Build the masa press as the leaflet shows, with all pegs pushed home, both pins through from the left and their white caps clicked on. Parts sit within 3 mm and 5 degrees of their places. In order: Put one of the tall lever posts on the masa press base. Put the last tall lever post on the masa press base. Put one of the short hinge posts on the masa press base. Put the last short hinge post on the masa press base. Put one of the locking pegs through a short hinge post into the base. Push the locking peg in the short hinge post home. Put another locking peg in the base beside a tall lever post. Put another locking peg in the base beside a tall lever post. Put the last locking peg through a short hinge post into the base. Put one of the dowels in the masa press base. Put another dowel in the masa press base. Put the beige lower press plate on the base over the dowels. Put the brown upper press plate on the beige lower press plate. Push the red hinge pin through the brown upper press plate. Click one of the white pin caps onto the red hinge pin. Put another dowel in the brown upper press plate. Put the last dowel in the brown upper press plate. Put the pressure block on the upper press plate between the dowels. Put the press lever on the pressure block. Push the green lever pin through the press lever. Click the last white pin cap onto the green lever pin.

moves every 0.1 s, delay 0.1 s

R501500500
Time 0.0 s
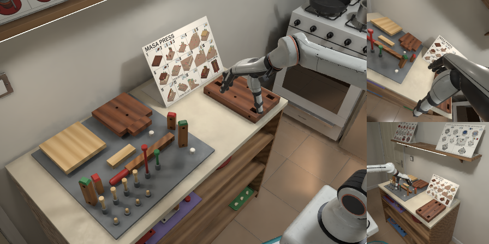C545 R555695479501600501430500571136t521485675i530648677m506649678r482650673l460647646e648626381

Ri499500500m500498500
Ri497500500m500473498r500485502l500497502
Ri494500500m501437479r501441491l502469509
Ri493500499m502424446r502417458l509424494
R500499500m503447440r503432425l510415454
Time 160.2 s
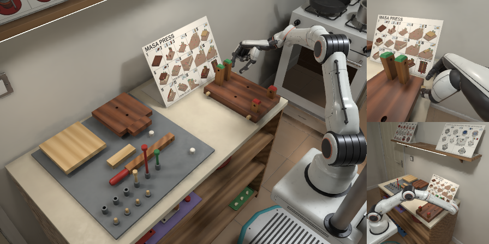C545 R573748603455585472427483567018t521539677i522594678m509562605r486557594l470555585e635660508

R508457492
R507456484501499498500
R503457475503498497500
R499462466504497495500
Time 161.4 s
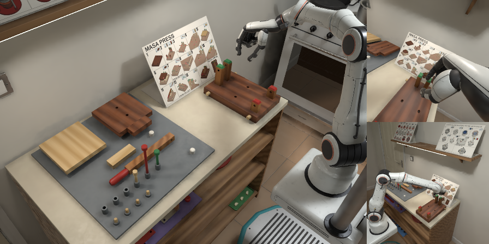C545 R569707565475596487418486556018t521539677i522594678m509562605r486557594l470555585e635628459

R468490456510494492500
R468491455510494492500
R469492456509494493500
R469492456509494493500
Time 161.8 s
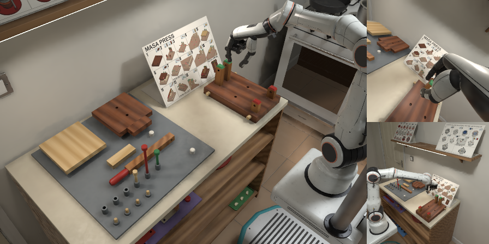C545 R556704547487599500413488547018t521539677i522594678m509562605r486557594l470555585e637625442

R469491456510494493500
R471491457510494493500
R470491455510494493500
R469493454509494493500
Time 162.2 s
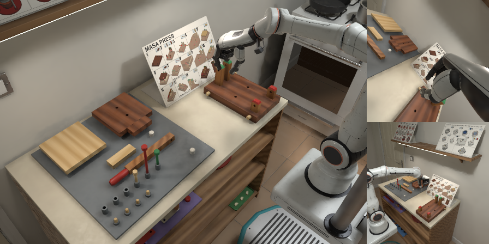C545 R543700529498599515408492538018t521539677i522594678m509562605r486557594l470555585e643625433

R468493455509494493500
R469493456509494493500
R470492456510494494500
R470494458510493495500
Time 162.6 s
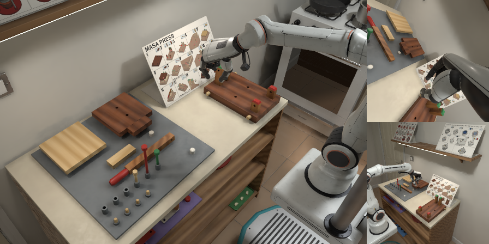C545 R530697510507595530404498529018t521539677i522594678m509562605r486557594l470555585e647625433

R470496459510493497500
R469499459511493498500
R469499459511492499500
R469500459511492500500
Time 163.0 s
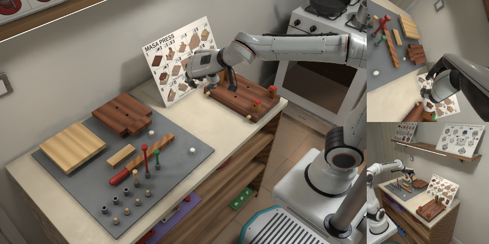C545 R517695493508588547402499520018t521539677i522594678m509562605r486557594l470555585e643625436

R468500458511492500500
R469500459511492500500
R469500459511492499500
R469499459512492499500
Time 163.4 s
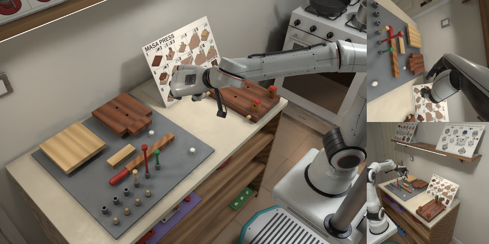C545 R502695475503578562400497508018t521539677i522594678m509562605r486557594l470555585e634625437

R470500461511493500500
R470501460511492500500
R470502462512492499500
R470502463511493499500
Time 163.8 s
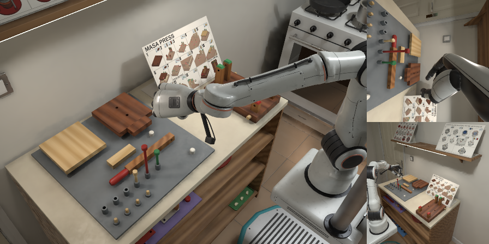C545 R488694458496566575400498496018t521539677i522594678m509562605r486557594l470555585e621627434

R470505463510493500500
R469508464508494500500
R468512466505494501500
R468515467503495501500
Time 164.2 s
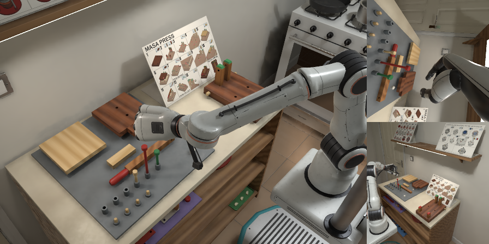C545 R474697442490555583401501488018t521539677i522594678m509562605r486557594l470555585e606632427

R471519469502496501500
R475525475502496501500
R483533484
R491542493501498501500
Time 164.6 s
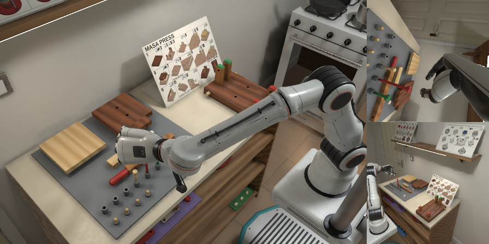C545 R461706430486552584401501483018t521539677i522594678m509562605r486557594l470555585e594639420

R497545499
R501545501
R502537502
R502528501
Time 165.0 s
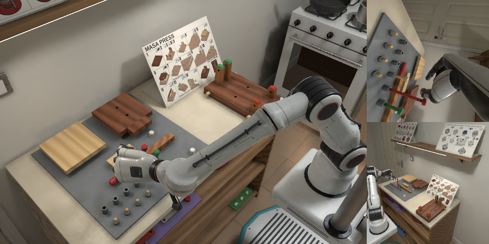C545 R460725429485551585402500482018t521539677i522594678m509562605r486557594l470555585e588644418

R501517501
R501506501
hold
hold
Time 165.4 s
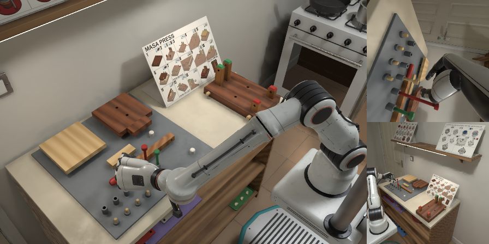C545 R460732429484551584402500482018t521539677i522594678m509562605r486557594l470555585e587645417

hold
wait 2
R502499501
hold
hold
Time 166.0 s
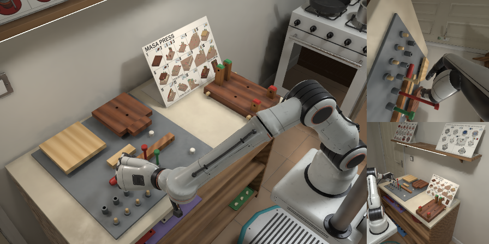C545 R460732429484551584402500482018t521539677i522594678m509562605r486557594l470555585e587645417

hold
R501500501
R501503501
R501506501499500500500
R501507501
R502509501
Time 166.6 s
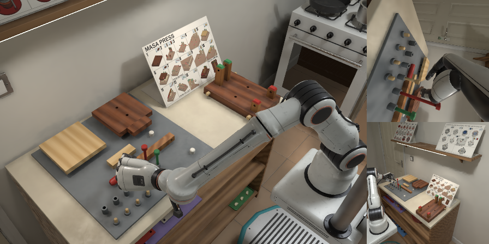C545 R460734429484552584402500482018t521539677i522594678m509562605r486557594l470555585e586645417

R501510501500499500500
R501510501
R501508501
R501505501
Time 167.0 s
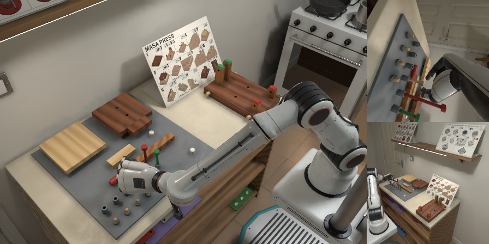C545 R460738430484552584402500481018t521539677i522594678m509562605r486557594l470555585e585647417

R501504500
hold
hold
hold
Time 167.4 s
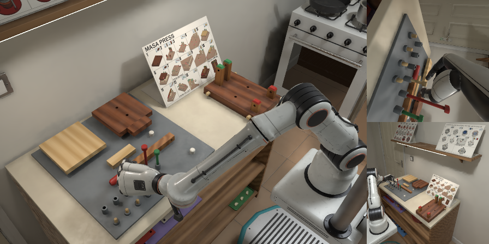C545 R460740430484552584402500481018t521539677i522594678m509562605r486557594l470555585e584647417

Rt500505500i500494500
hold
Ri500494500
Rt500504500i501494500
Rt500504500i501494500
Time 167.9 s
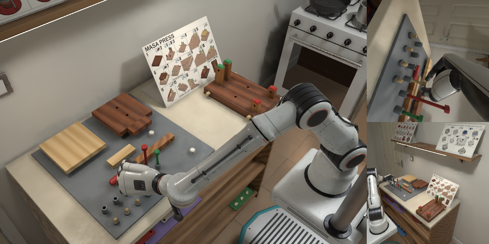C545 R460740430484552584402500481010t522544677i522588679m509562605r486557594l470555585e584647417

Rt500504500i501493500
Rt500504500i500494500
Rt500504499i500495498
Rt501513496i502486495m500500496r500500497l500501497
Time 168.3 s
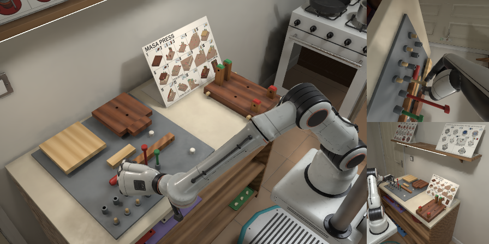C545 R460740430484552584402500481004t521547677i522582679m509562606r486557594l470555585e584647417

Rt502522492i504478491m500499495r500500496l501500496
Rt502525491i504477490m500500495r500500496l501501496
Ri504475490m500500495r500500496l501501496
Rt502524492m500500496r500500496
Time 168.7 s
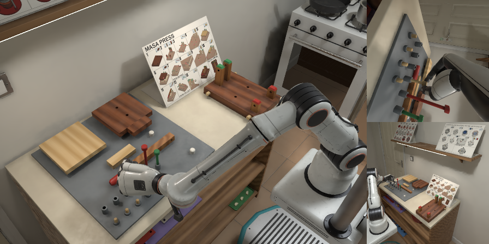C545 R460740430484552584402500481001t522549676i523581678m509562600r486557589l470556580e584647417

Rm500500496r500501496l500501497
Rm500500496r500501496l500501497
hold
Ri504476491m500500496r500501496l500501497
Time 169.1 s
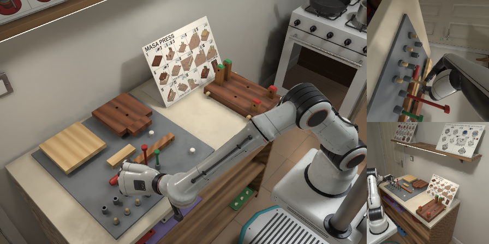C545 R460740430484552584402500481002t521548676i523581678m509562595r486558584l470558576e584647417

R501497501
R501494501m500500496r500501497l500501497
R501491501m500501497r499502498
R501488500
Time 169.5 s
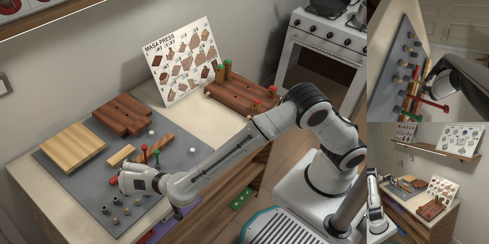C545 R460739430484552584402500481002t521548676i523581678m509563591r486559581l469559573e585646417

R501485500
R501483500
R501481500
R501476500
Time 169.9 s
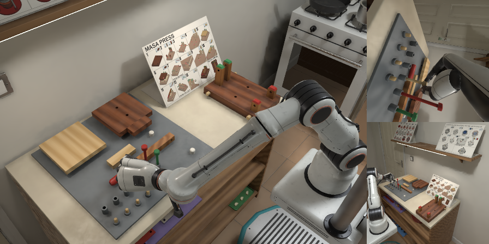C545 R460733430483552584402500481002t521548676i523581678m509564590r485560580l469559572e587644418

R501469499
R503460498
R504453498
R504447497
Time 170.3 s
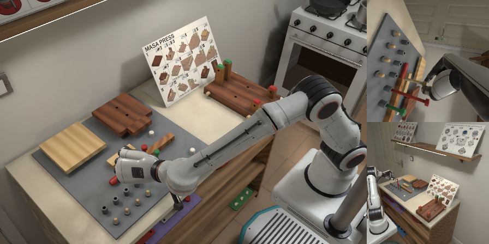C545 R460718429483552584402500481002t521548676i523581678m509564590r485560580l469559572e593640420

R504446497499501500500
R505448499
R511455505498502500500
R519466515495504499500
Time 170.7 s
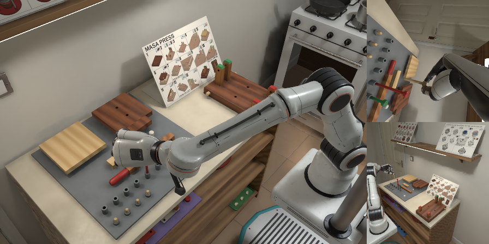C545 R462696428484553583402500481002t521548676i523581678m509564590r485560580l469559572e600636422

R527477526493506499500
R533486535491507499500
R538492539490507500500
R539494539489508499500
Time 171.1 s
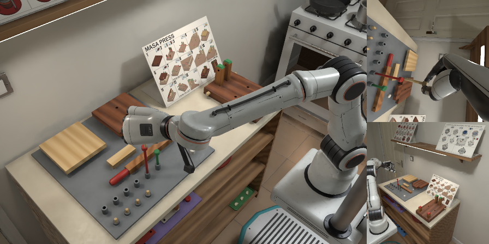C545 R474688440491563578401499489002t521548676i523581678m509564590r485560580l469559572e612630429

R539495539489508499500
R537495540489508499500
R538496541489508499500
R539497541489509500500
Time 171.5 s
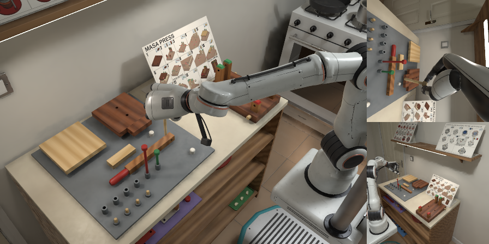C545 R491687456499574567400499500002t521548676i523581678m509564590r485560580l469559572e628626436

R539499539488508502500
R541502541487508503500
R542504542487509503500
R541506541487509504500
